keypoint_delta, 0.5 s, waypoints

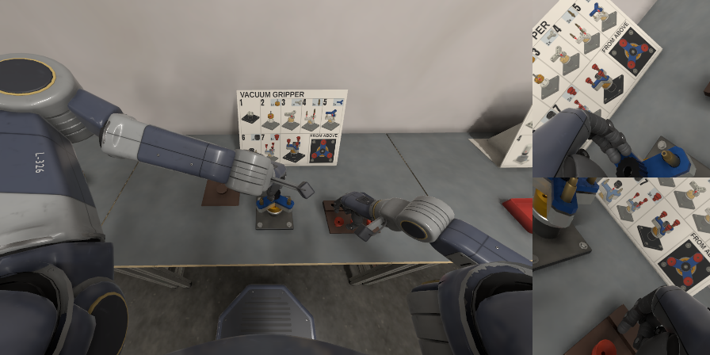R 244 525 246, 0 100 0, -39 0 92, 27, tips 15 18 124, 15 76 126, 6 44 74, -10 40 66, -22 39 59. L 26 443 294, 1 100 0, -37 0 -93, 35, tips 15 -21 124, 23 -72 126, 6 -72 126, -10 -40 66, -21 -39 59. Base. Head 0 52. Camera 590, 0 79 61, 100 0 0

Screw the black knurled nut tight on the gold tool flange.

R501500500498501504501501496t500500500i500500500m500500500r500500500l500500500 L502500500543500508453500494t500500500i500501499m500500500r500500499l500500500 B500500500
